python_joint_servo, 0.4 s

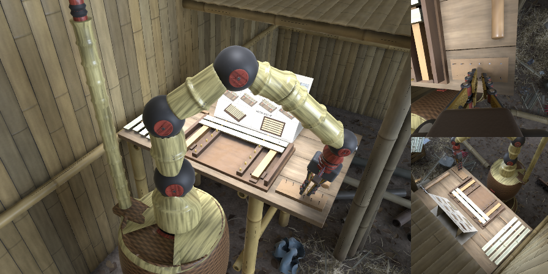R joints 53 -3 48 89 17 56 -63, 364 -337 838, 11 25 -96, 0 -97 -25, 11. Torso joints 75. Base. Camera -522 -485 1713, 66 44 -61, 54 -84 -2
arm.servo_j([0.931, -0.054, 0.833, 1.546, 0.291, 0.972, -1.098])
arm.gripper.move(0.011)
torso.move(0.075)
base.move(0.000, 0.000, 0.000)

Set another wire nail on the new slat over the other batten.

arm.servo_j([0.932, -0.060, 0.870, 1.533, 0.288, 0.953, -1.101])
